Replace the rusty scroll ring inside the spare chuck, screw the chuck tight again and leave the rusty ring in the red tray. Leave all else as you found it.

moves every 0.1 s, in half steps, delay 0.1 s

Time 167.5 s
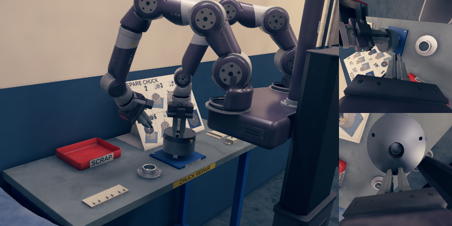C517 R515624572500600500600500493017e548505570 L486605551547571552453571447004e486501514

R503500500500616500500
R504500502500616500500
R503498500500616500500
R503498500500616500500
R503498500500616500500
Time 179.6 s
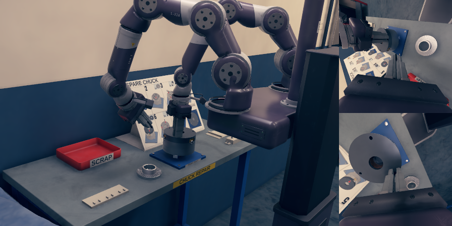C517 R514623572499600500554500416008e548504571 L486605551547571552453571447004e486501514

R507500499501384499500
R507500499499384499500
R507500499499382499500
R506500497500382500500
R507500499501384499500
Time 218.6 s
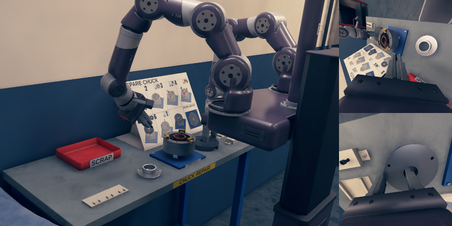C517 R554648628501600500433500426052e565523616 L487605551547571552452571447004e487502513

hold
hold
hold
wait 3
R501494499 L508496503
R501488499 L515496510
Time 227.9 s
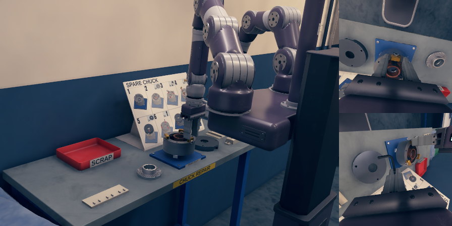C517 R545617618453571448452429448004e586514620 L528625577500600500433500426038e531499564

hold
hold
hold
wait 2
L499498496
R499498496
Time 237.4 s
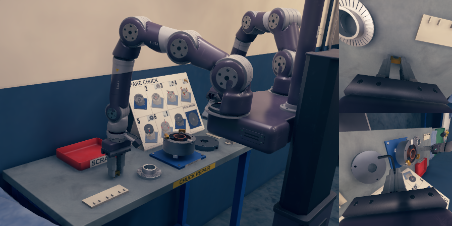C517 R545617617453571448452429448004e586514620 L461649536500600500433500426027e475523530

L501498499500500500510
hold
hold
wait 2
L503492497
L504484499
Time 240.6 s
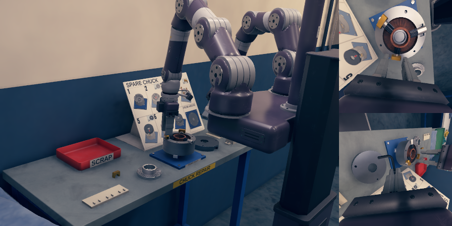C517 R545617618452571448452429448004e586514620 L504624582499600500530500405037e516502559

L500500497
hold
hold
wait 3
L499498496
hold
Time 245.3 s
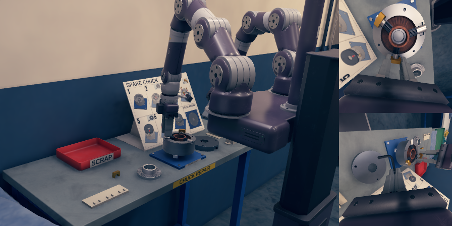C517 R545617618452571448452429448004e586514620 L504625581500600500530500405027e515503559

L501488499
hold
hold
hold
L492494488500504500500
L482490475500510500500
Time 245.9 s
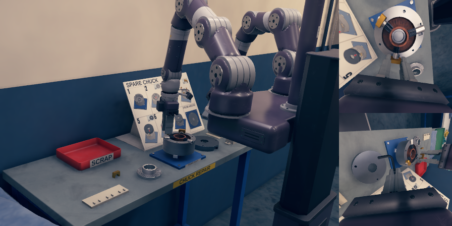C517 R545617618452571448452429448004e586514620 L504623582500600500530500405027e516501558

L464484459500520500500
L452480446500528500500
L444484440500532500500
L444492438500534500500
L445496439499536501500
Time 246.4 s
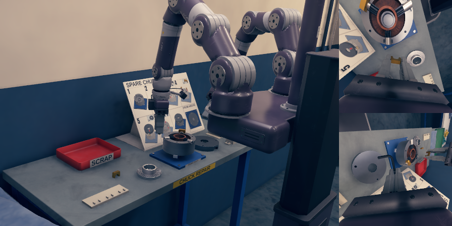C517 R545617618452571448452429448004e586514620 L495620572500600500512500401027e509497551

L448498439499536501500
L448498442499536501500
L446498443499536501500
L448498442499536501500
L448500439499536501500
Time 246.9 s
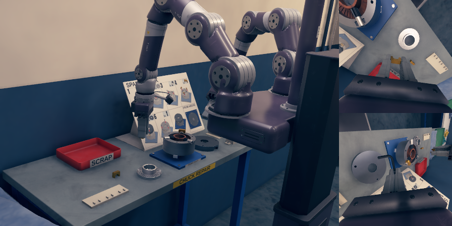C517 R545617618452571448452429448004e586514620 L480619557500600500479500402027e498496540

L448504439499534501500
L449512441499532501500
L451528442500528500500
L451542445500526500500
L451556445499522501500
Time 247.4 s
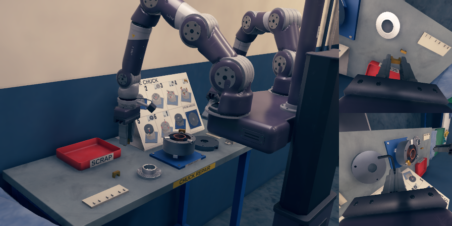C517 R545617617452571448452429448004e586514620 L467622542501600500452501412027e488499530

L453562445499520501500
L455564446500518503500
L459560451500516503500
L466554461500514503500
L475546471499510501500
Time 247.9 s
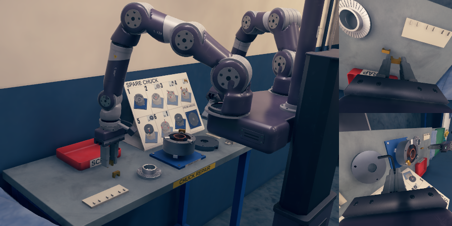C517 R545617617452571448452429448004e586514620 L455638529501600500437501422027e476514521

L486538483499506501500
L495530494
L499522499
L500514500
L500506500
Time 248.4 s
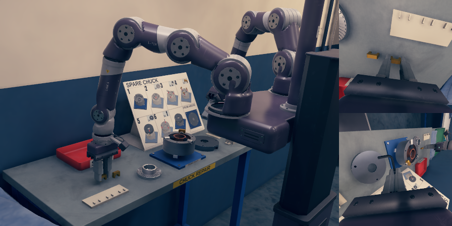C517 R545617617453571448452430448004e586514620 L451648525500600500433500426027e472524519

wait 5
L503498500
hold
hold
L503498500
hold
L503498500500500500514
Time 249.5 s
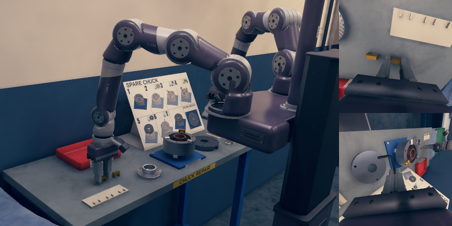C517 R545617617453571448452429448004e586514620 L451649525500600500433500426027e471525519

L501498499500500500510
hold
hold
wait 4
L503492500
L503484500501502501500
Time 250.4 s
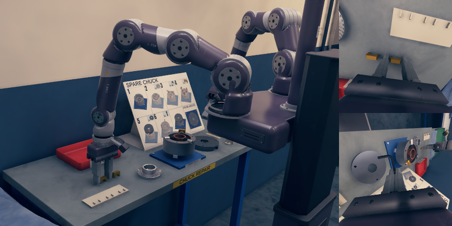C517 R545617617453571448452429448004e586514620 L451649525500600500433500426037e471525519

L507470504501504501500
L514458512500506500500
L526452525500512500500
L537450539500518500500
L547448549500522500500
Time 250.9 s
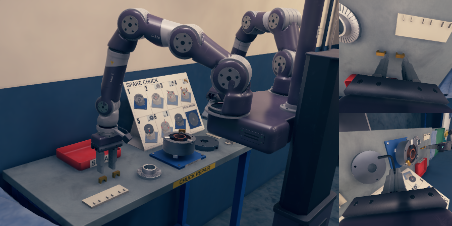C517 R545617617453571448452430448004e586514620 L455638530499600500427500432037e476514523

L554448554499524499500
L556448557500526497500
L556448557501528499500
L556448560501528499500
L556452562501528499500
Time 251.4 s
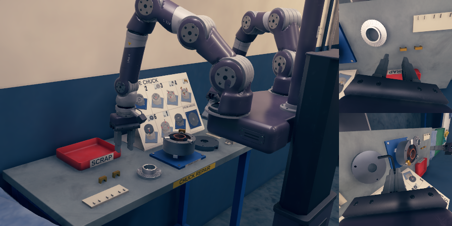C517 R545617617453571448452429448004e586514620 L468626543499600500414499448037e486504531

L558462564501528499500
L559472565500528500500
L562484568499528499500
L565492568500528497500
L565498568501528499500
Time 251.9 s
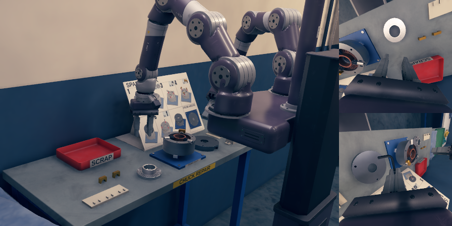C517 R545617617453571448452429448004e586514620 L483619560499600499404499471037e500496542

L566500567501528499500
L569502567501528499500
L570502568501528499500
L569500570501528499500
L566500570501528499500
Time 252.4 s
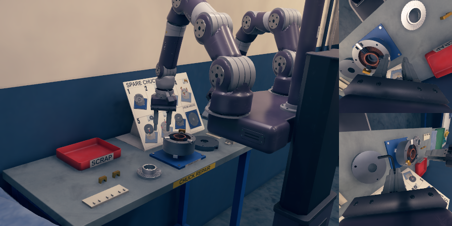C517 R545617618453571448452429448004e586514620 L501619578499600499400499496037e513497553

L565502571501526499500
L565506571501524499500
L560510564501520499500
L551514554503516497500
L534516536504512499500
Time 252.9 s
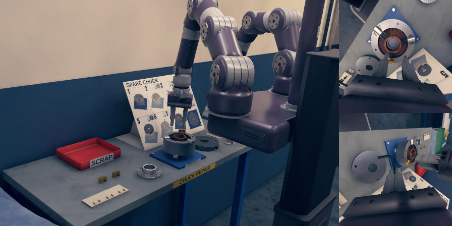C517 R545617618452571448452429448004e586514620 L517621596499600499401500517037e526502562

L519516520
L508512509501502499500
L503508503
hold
hold
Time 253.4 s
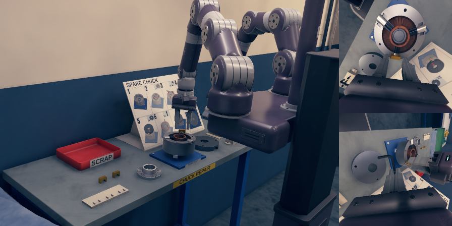C517 R545617618452571448452429448004e586514620 L520624600500600500402500521037e529506566

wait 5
L499498496
hold
hold
hold
L500502497
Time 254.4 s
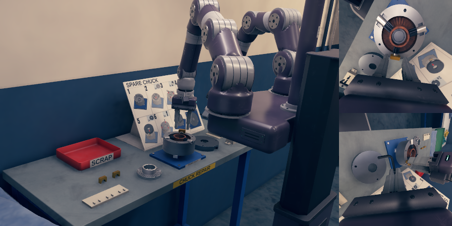C517 R545617618452571448452429448004e586514620 L520624600500600500402500521037e528506566

L500508497
L499510496
L499508496
L499508496
L500510497500500500503
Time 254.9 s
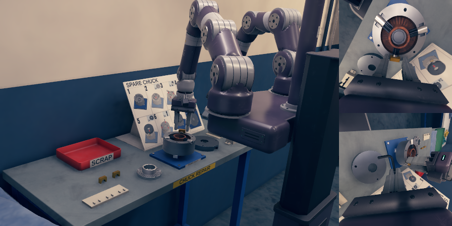C517 R545617618452571448452429448004e586514620 L520627600500600500402500521037e528508567

L500510497
L500508497500502500495
L500504497
hold
hold
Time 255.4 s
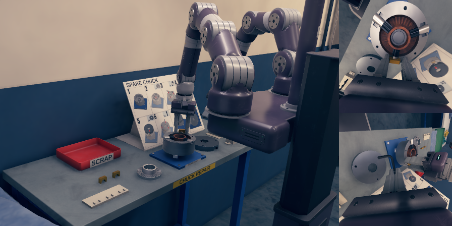C517 R545617618452571448452429448004e586514620 L520629600500600500402500522035e528510568

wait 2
L500498497500500500495
hold
L500498497501500501495
hold
L497498497500500500495
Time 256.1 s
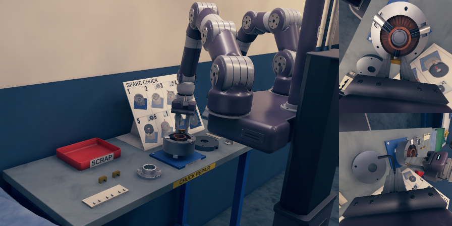C517 R545617618452571448452429448004e586514620 L520629600500600500402500522028e528510568

hold
L497500497500500500495
hold
L499498499501500501504
hold
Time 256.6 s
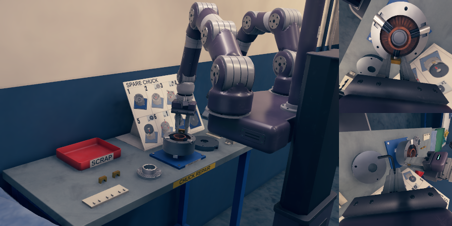C517 R545617618452571448452429448004e586514620 L520629600500600500402500522027e528510568

hold
L499496499
L499494499
L499492499
L497490497
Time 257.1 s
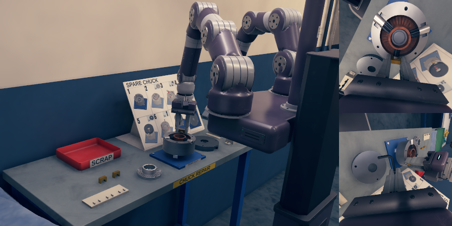C517 R545617618452571448452429448004e586514620 L520628600500600500402500521027e528510568

L499488496
L500488497
L500484497
L500480497
L500478494
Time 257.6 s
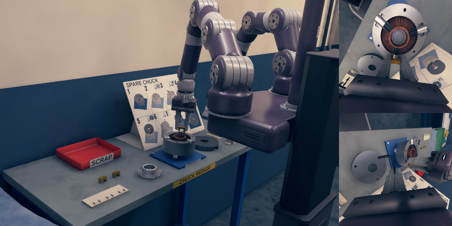C517 R545617618452571448452429448004e586514620 L520625600500600500402500522027e528507566

L499482496
L500488497
L500494497
hold
hold
L492496488500496500500
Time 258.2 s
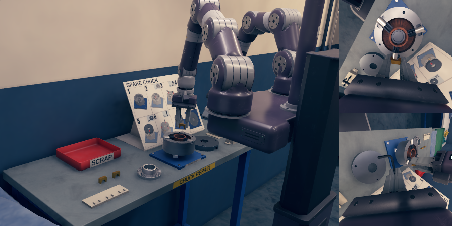C517 R545617618452571448452429448004e586514620 L520622599500600500402500522027e529505565

L481492477500492500500
L464486459500486500500
L451482445500480500500
L441484435500476500500
L437486433500476500500
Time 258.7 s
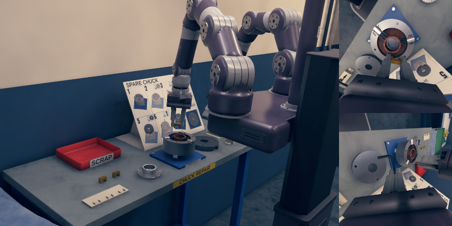C517 R545617618452571448452429448004e586514620 L513620592500600500401500512027e524501561

L437490430499474501500
L438494429499472501500
L438496429499470501500
L437498428499472501500
L436500426497472500500
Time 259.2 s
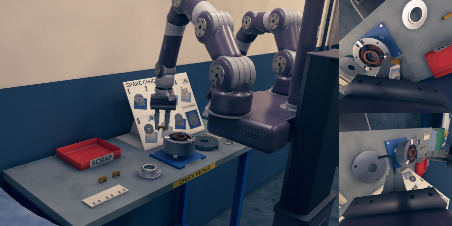C517 R545617618452571448452429448004e586514620 L497618575500600501401500488027e512497551

L437500428499470501500
L434498430499470501500
L434498430499472501500
L435498429499472501500
L438500429499472501500
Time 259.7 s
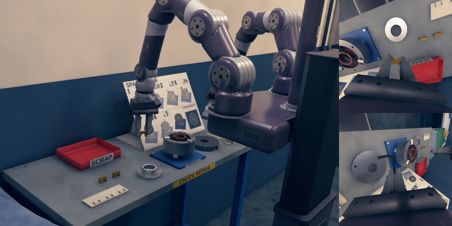C517 R545617618452571448452429448004e586514620 L480618557501600500407501463027e499496539

L440506428499472501500
L441514429499474501500
L445524433499478501500
L447534435499482501500
L444542438499484501500
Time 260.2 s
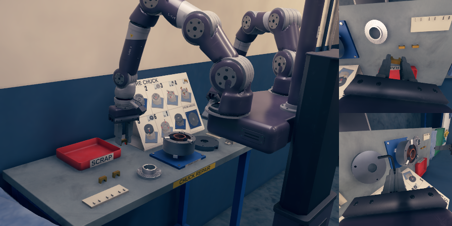C517 R545617617452571448452429448004e586514620 L464621540501600500418501442027e488499527

L444546438499484501500
L444548438500486503500
L447548438500486503500
L451548439499486501500
L455548444499488501500
